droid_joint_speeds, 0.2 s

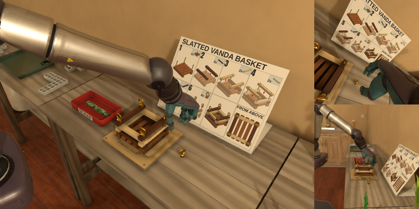R joints 35 27 14 91 13 35 -40, 578 -171 146, -10 -4 -99, 99 11 -10, 35, tips 14 22 124, 24 72 125, 7 72 125, -10 40 66, -21 39 60. Torso joints 579. Base. Camera 189 -617 672, 46 65 -61, 81 -58 -1

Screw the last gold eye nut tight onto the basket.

[0.64, 0.67, 0.74, -0.58, 0.12, 0.89, -1.90, 0.64, 0.000, 0.000, 0.000, 0.000, 0.000, 0.000, 0.000, 0.000, 0.000, 0.000, 0.000, 0.000, 0.000, 0.000, 0.000, 0.000, 0.000, 0.000, 0.00]
